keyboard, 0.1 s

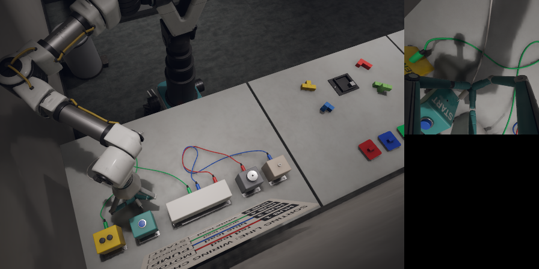R -178 898 177, 3 100 -7, 65 3 76, 2, tips 0 -9 166, 5 4 166, -4 5 165. Base. Camera 910, 4 90 43, 100 -5 0

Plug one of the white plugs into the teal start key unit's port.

> d1 s1 e1 x2
